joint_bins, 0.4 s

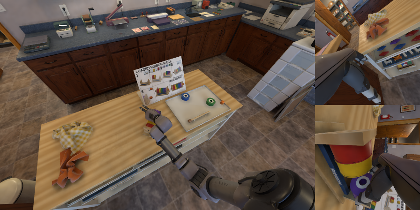R joints 8 1 92 -13 -43 -48, 590 -346 69, 43 -63 -64, 82 57 -1, 63, tips 16 -7 124, 23 72 126, 5 71 126, -20 145 97, -44 122 86. L joints -34 50 127 19 -50 37, 352 400 64, 0 0 -100, -100 0 0, 96, tips 15 12 123, 26 -105 124, 5 -106 125, -16 -106 122, -40 -102 103. Torso joints 439. Base. Head -42 52. Camera 216 -50 786, 46 -41 -79, -67 -74 0

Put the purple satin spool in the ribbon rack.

128 128 124 128 131 129 128 128 128 128 128 128 128 128 128 128 128 128 128 128 128 128 128 128 128 128 128 128 255 128 128 128 128 128 128 128 128 128 128 128 128 128 128 128 128 128 128 128 128 128
